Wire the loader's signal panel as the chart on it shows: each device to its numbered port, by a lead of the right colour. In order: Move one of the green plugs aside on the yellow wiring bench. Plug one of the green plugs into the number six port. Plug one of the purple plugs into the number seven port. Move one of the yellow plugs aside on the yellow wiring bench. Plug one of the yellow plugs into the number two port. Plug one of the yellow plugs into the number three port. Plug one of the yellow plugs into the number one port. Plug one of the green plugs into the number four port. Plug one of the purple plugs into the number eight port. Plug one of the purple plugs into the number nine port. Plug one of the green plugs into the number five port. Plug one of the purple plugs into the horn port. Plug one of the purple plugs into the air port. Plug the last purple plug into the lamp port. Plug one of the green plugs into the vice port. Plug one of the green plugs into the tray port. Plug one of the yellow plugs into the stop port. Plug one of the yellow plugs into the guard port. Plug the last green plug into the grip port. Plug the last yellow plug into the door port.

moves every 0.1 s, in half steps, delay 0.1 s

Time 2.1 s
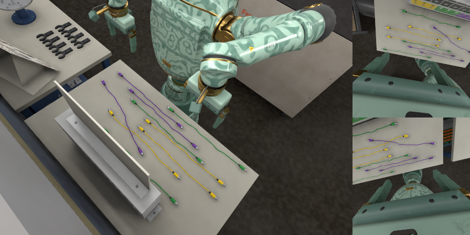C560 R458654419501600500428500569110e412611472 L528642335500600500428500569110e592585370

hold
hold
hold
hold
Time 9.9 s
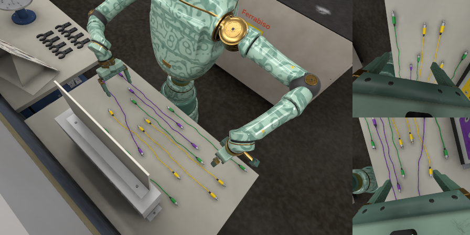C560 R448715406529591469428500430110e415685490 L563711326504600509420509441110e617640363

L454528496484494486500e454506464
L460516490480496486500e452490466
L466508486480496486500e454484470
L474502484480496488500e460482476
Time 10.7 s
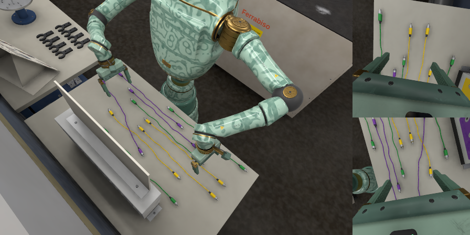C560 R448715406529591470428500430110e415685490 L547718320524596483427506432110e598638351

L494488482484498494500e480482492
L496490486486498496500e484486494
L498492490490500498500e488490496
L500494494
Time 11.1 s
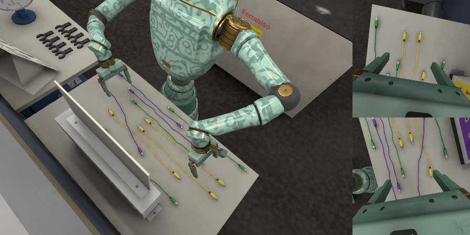C560 R448715406529591469428500430110e415685490 L546716316529591472428501431110e593634349

L500496498498500500500
hold
hold
R494506488500500500460 L490506492498500500460
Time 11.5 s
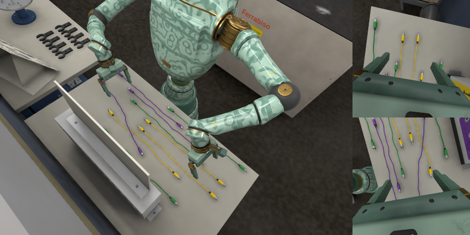C560 R448715406529591470428500430110e415685490 L546715315529591470428500431110e593634349

R488512470498500502460 L476514480498500502460e478514492
R476524446498500504460 L454526462496500504460
R466534426496500504460 L438534448494500506460
R462540414494502504466 L426538440492500508471
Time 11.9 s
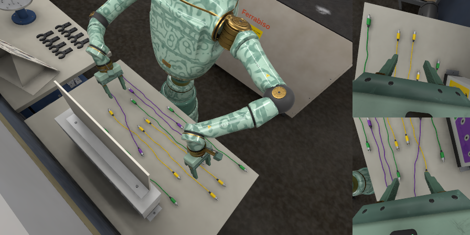C560 R445718400528591469428498430059e418686485 L540718311528591468428498430053e587636347

R462542410494502506500 L422542440492500510500
R462542410494500508500 L422544440490502510500
R462544414494500508500 L428546442490502508500
R468550430 L442548452492502506500
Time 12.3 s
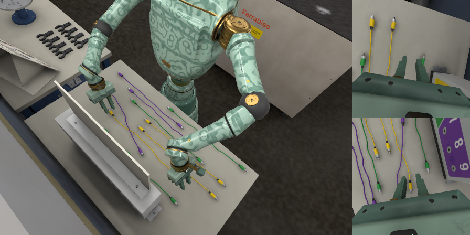C560 R437727380526590466429494430025e425686471 L524728297523590463429490431024e569642344

R478550452496502504500 L458546468494500506500
R488538474 L478536484
R496524492 L494522496
R498512500 L500510500
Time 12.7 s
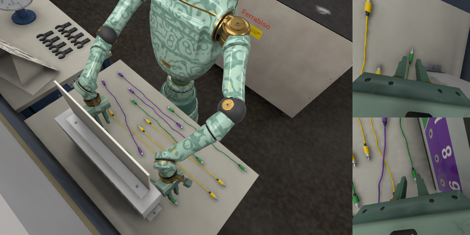C560 R432737368524590464429491431025e432684460 L514738290521590461429486431024e556651345

R500504500
L500500500
hold
hold
hold
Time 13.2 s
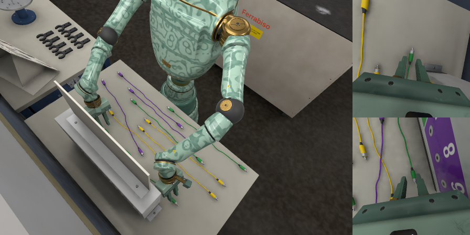C560 R432739368523590463428490431025e432685459 L514739290520589460429485431024e555652345

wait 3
L502498502
hold
hold
L500498500
hold
R500500500498502500497 L500494500
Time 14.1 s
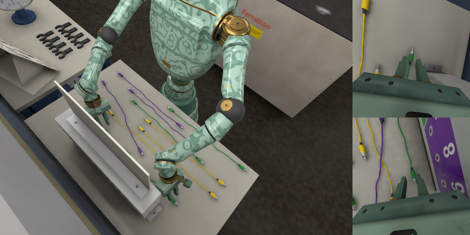C560 R432739368523590463428490431025e432685460 L515739290520589460429485431024e556652345

R500504496498504502500 L500486502
R500512492496508504500 L498476504e504480496
R502518488494514506500 L496466504e506474496
R502524488496514506500 L484470516500502500500e504478498
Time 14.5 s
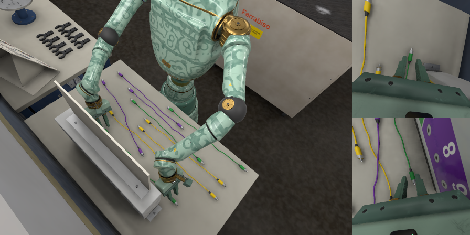C560 R432741367519590460425487435022e433686460 L514735290520589460429485431024e556650345

R500524492496510504500 L464484536500504500500e488486500
R498520496498506502500 L444494552500506500500
R498514498 L430498566500506500500
R500508500500500500478 L422498574500506500500
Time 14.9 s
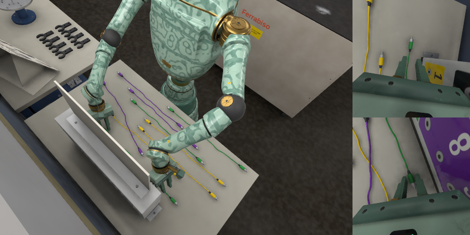C560 R432746365514590458421484440022e435688459 L505732298518589459427484434024e554647345

L422498576502506500500
R502496500498500502500 L422498576502506500500
R500488500496500504500 L422500576500506500500e436498520
R498482502494500506500 L420500576500506500500e432498526
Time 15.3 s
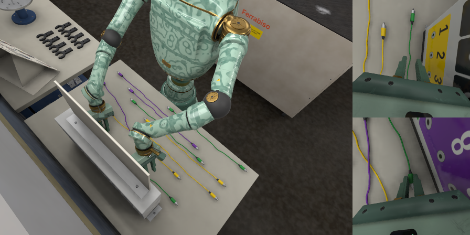C560 R432746365513589457422483440013e436688459 L488732315516590459424485437024e543647347

R496478506494500510500 L420498574500508500500e432504530
R484482518494500510500 L426506572500508502500e438510532
R466490534494500506500 L436514562500506502500
R444496552496500504500 L452524548
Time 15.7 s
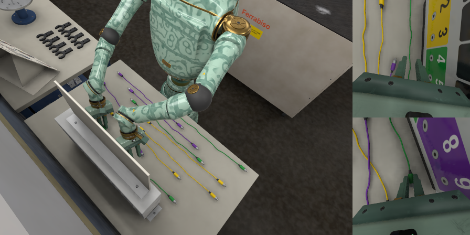C560 R429742368508588453423475441013e433689464 L471733331514590458421484441024e528648353

R430500568 L472528528500502500500
R424500574 L490524512
R422500574500500498500 L498514502
R422500574 L502506500
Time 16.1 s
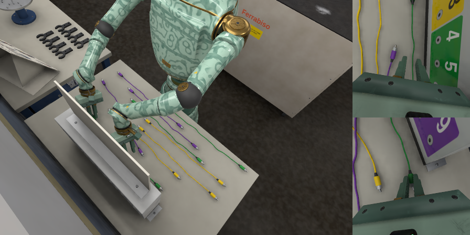C560 R414742382506587452423473442013e425691478 L465739336513590458420485442024e521653358

R420500576
R422500576
R422500576 L500498500
R426502570502500498500
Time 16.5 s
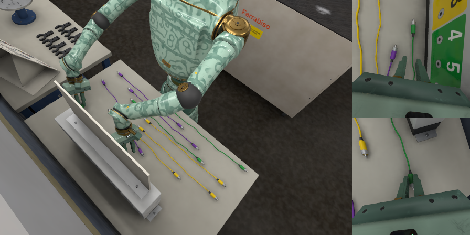C560 R396742399507587452423474442013e418689491 L466739336513590458420484442024e521653359

R436508562506500494500
R452512546508500492500
R472518526508500490500
R490518510508500492500
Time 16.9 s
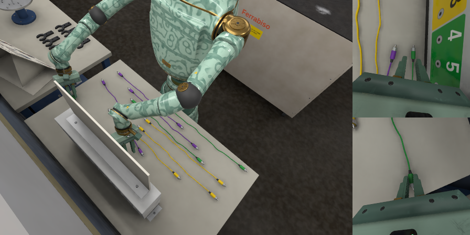C560 R383744410511589455422480441013e415685497 L465739336513590458420484442024e521653359

R498510504
R500504502502500498512
hold
hold
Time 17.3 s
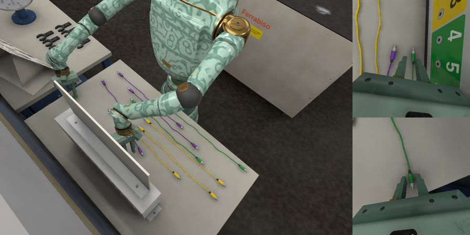C560 R382746411514589458421484440024e415685494 L465739336513590458420484442024e521653359

hold
R502494500
R502482500
R500460500
R500438500
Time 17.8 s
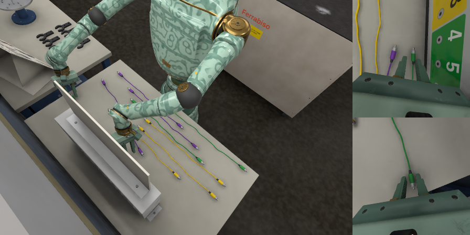C560 R383745411514589458421484440025e414684494 L465739336513590458420484442024e521653359

R500438500
R500454502
R500472500500500500500
R500488500
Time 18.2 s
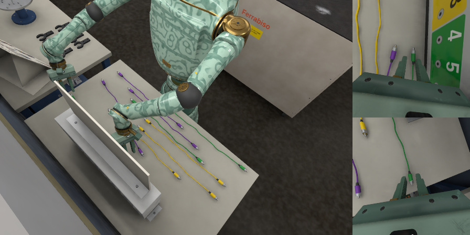C560 R383733411514589458421484440025e411681497 L465739336513590458420484442024e521653359

hold
hold
L500502496498498502500
L500508492496498504500
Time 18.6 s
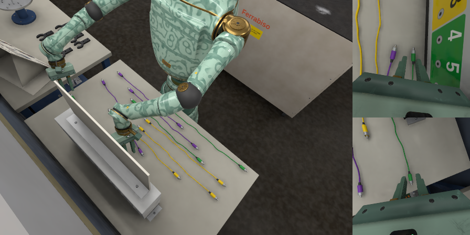C560 R382732411514590458421484440025e411680497 L465739336513590457420484442024e521653359

L500512490496496506500
L494516494496498508500e512530500
L494518492496498508500e534576502
L502520484494494508500e538584506
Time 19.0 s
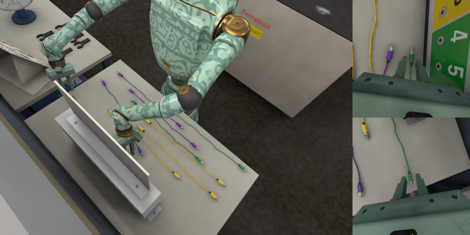C560 R382732411514589458421484440025e411680497 L464742334510589455422479441024e522657359

L508524480492492506500e520552510
L504520490
L500512500498500502476
L500508500
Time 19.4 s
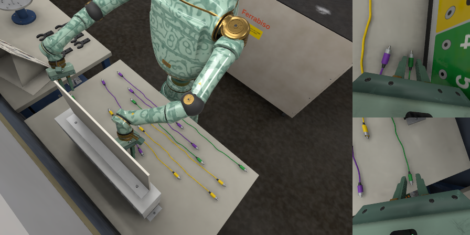C560 R383731411514589458421484440025e411680497 L465746331509587452425474439024e526669361

hold
hold
hold
L500498498
L500484500e508502496
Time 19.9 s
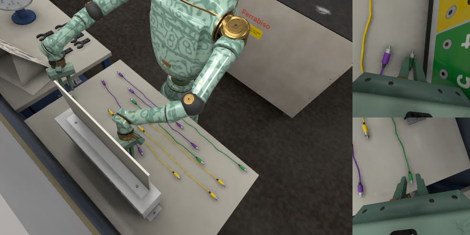C560 R383732411514589458421484440025e411680497 L465746331508587452425474439012e527669361

L500460502500502500500e518506492
L500438504502504498500e526510490
L500426508502516496500e528498482
L496422516502530496500
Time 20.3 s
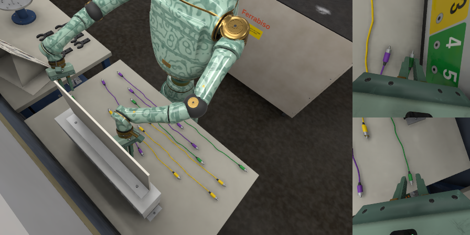C560 R382732411514589458421484440025e411680497 L465738331508588453424474440012e530670359

L494428522504544492500
L494440528504552490500
L492460530504556490500
L492480530504558488500
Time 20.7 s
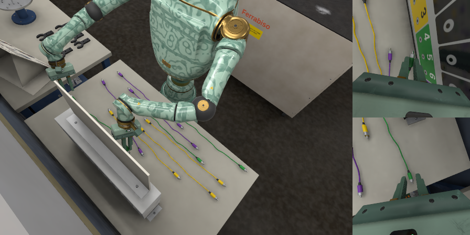C560 R382732411514589458421484440025e411680497 L464723336497589454408479466012e537665354

L492492532502560488500
L494498532502558490500
L494500532500556490500
L494500530498556490500
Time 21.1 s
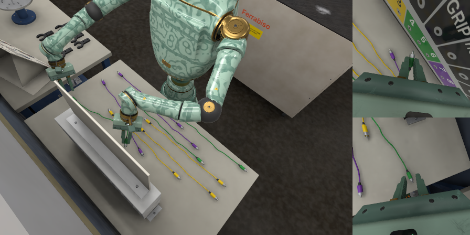C560 R382732411514589458421484440025e411680497 L462721343485590459401488508012e541664352

L490506526498558490500
L484514522498558490500e504502500
L478524510496552492500e498502502
L474534500496544494500
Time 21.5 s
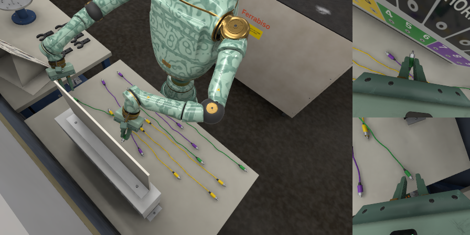C560 R382732411514589458421484440025e411680497 L459723348476591466413496549012e543665351

L476536494496528496500
L480530490498514500500
L488520490
L496508494
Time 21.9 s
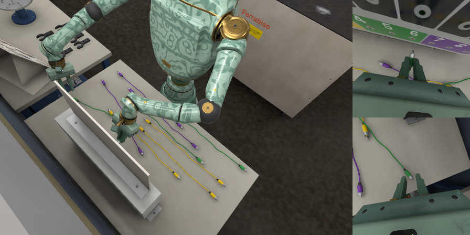C560 R382732411514590458421484440025e411680497 L454730347472591469427500568012e540667353

hold
hold
hold
L500494494
L498490486500502500500
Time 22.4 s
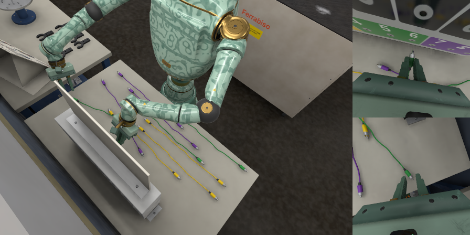C560 R382732411514589458421484440025e411680497 L453731346471591469427500568012e540668353

L496488478
L492488476500504500500
L490492482
L490496488500500500500
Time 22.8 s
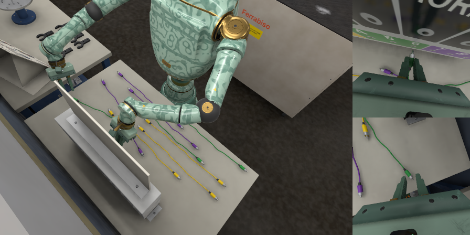C560 R382732411514589458421484440025e411680497 L452729342471591470428500570012e540666353

L488498486
L486498484
L486498484
L486500484
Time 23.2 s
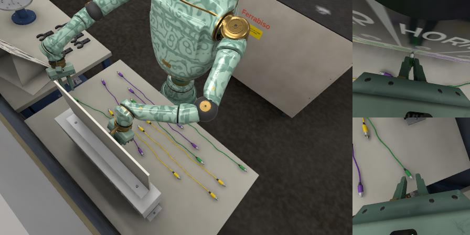C560 R383731411514589458421484440025e411680497 L450729340471591471428500570013e537666354

L488500486
hold
L498496498
L504496502
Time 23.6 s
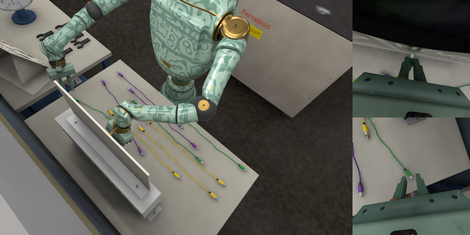C560 R383731411514589458421484440025e411680497 L449729339472592471428500570013e536666354

L504496504
hold
hold
L502498504500500500512
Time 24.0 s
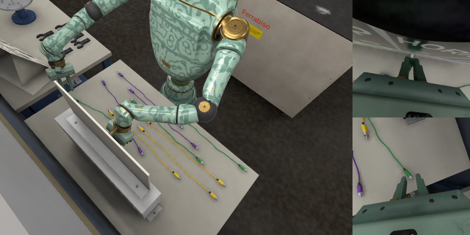C560 R382732411514590458421484440025e411680497 L449729339471591470428500570013e537666354

hold
hold
hold
L502494502
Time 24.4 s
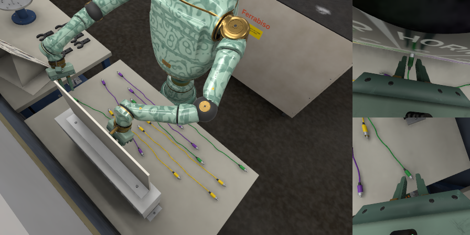C560 R382732411514589458421484440025e411680497 L450729339471591470428500570025e538666354

L504484504
L512472512
L522462522
L532466528500496500500
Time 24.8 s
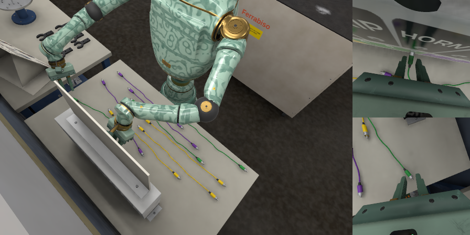C560 R382732411514589458421484440025e411680497 L451725340471591470428500570025e539665353

L542482534502488500500
L546494532502474500500
L546502522502458502500e514494494
L542504510502448502500
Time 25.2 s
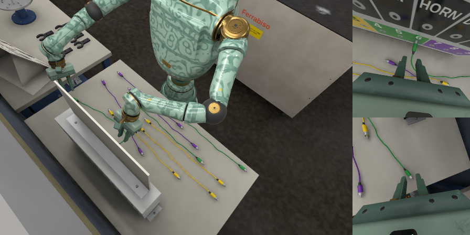C560 R382732411514589458421484440025e411680497 L459721347473591468422499562025e545663350

L536504498502444502500
L530504492502442504500
L528506488500440504500
L528508488500442504500
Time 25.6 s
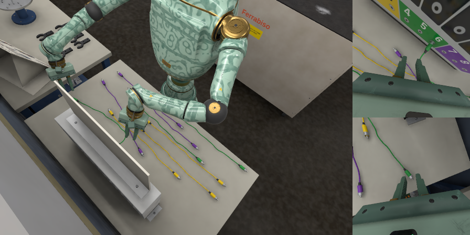C560 R382732411514589458421484440025e411680497 L467722347485591461403495525025e545663350

L528514490500442504500
L528528492498444504500
L526546492498446504500
L522552492498458502500
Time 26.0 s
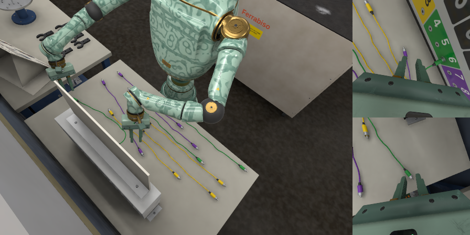C560 R382732411514589458421484440025e411680497 L473726345500590457402492482025e543664351

L514550496498474502500
L508542500498486502500
L502524500
L500510500
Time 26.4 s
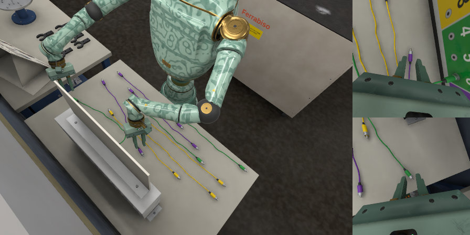C560 R382732411514590458421484440025e411680497 L476737344509590457409490460025e541669354

L500502500
hold
hold
L502504498500500500497
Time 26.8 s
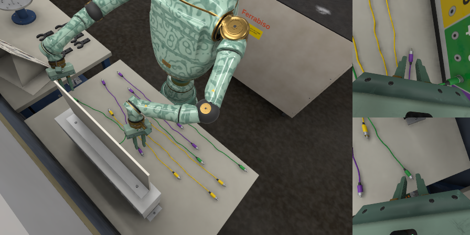C560 R382732411514589458421484440025e411680497 L476738344509590457409490460025e541670354

L502510496502498500497
L500518492
L500526490500498500500
L502532492
